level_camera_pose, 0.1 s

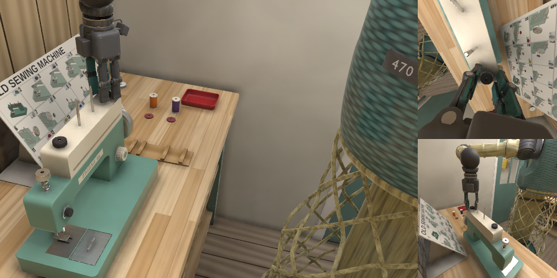R -209 421 765, 0 100 0, -68 0 74, 35. Base. Camera 694, 5 58 81, 100 -9 0
R448605441500600500432500574035 B500500500

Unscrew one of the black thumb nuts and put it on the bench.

R448605441500600500440500580035
